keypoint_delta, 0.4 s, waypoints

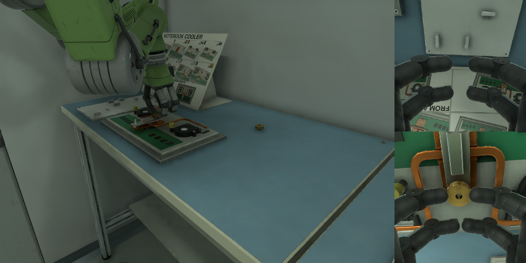R -107 244 721, 6 100 5, -62 0 79, 20, tips 19 -19 131, 18 17 131, -18 9 129, -18 -9 128. L -186 178 1027, 0 100 0, -66 0 75, 15, tips 18 15 130, 18 -16 131, -18 -15 130, -18 15 130. Base. Camera 283, 0 39 92, 100 1 0

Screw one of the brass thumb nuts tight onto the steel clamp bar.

R501500492473501490536501475t500502499i502493497m500501500r500498501 L500500500497500503503500496t500500500i500500500m500499500r500500500 B500500500
